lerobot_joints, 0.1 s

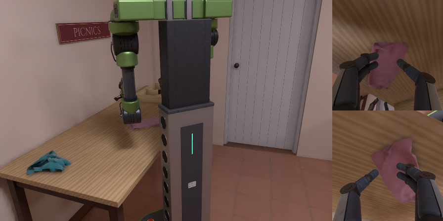R joints -13 -1 109 -22 -70 -144, 525 -156 108, 8 3 -100, -93 36 -7, 39, tips 0 -29 146, 12 28 147, -12 28 147. L joints -13 -4 117 -9 -70 -159, 501 130 132, 7 -11 -99, 99 11 6, 40, tips 0 29 146, 12 -28 147, -12 -28 147. Torso joints 708. Base. Camera -1133 547 726, 86 -37 -34, -41 -91 -3
{"right_j1.pos": -13.3, "right_j2.pos": -0.8, "right_j3.pos": 109.2, "right_j4.pos": -22.5, "right_j5.pos": -70.4, "right_j6.pos": -144.1, "right_grip.pos": 31, "right_thumb_x.pos": 0.0, "right_thumb_y.pos": -28.9, "right_thumb_z.pos": 145.8, "right_index_x.pos": 11.5, "right_index_y.pos": 27.7, "right_index_z.pos": 146.7, "right_middle_x.pos": -11.5, "right_middle_y.pos": 27.6, "right_middle_z.pos": 146.7, "left_j1.pos": -12.7, "left_j2.pos": -3.9, "left_j3.pos": 116.6, "left_j4.pos": -8.7, "left_j5.pos": -69.8, "left_j6.pos": -159.0, "left_grip.pos": 32, "left_thumb_x.pos": 0.0, "left_thumb_y.pos": 29.2, "left_thumb_z.pos": 145.7, "left_index_x.pos": 11.5, "left_index_y.pos": -27.8, "left_index_z.pos": 146.6, "left_middle_x.pos": -11.5, "left_middle_y.pos": -28.0, "left_middle_z.pos": 146.7, "t1.pos": 707.7, "forward.pos": 0.0, "left.pos": 0.0, "turn_left.pos": 0.0}

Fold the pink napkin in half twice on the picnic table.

{"right_j1.pos": -15.7, "right_j2.pos": 1.3, "right_j3.pos": 102.8, "right_j4.pos": -30.8, "right_j5.pos": -71.8, "right_j6.pos": -132.4, "right_grip.pos": 31, "right_thumb_x.pos": 0.0, "right_thumb_y.pos": -29.2, "right_thumb_z.pos": 145.8, "right_index_x.pos": 11.5, "right_index_y.pos": 27.3, "right_index_z.pos": 146.6, "right_middle_x.pos": -11.5, "right_middle_y.pos": 27.2, "right_middle_z.pos": 146.7, "left_j1.pos": -12.7, "left_j2.pos": -3.9, "left_j3.pos": 116.6, "left_j4.pos": -8.7, "left_j5.pos": -69.8, "left_j6.pos": -159.0, "left_grip.pos": 32, "left_thumb_x.pos": 0.0, "left_thumb_y.pos": 29.2, "left_thumb_z.pos": 145.9, "left_index_x.pos": 11.5, "left_index_y.pos": -27.3, "left_index_z.pos": 146.5, "left_middle_x.pos": -11.5, "left_middle_y.pos": -27.3, "left_middle_z.pos": 146.6, "t1.pos": 707.7, "forward.pos": 0.0, "left.pos": 0.1, "turn_left.pos": 0.0}
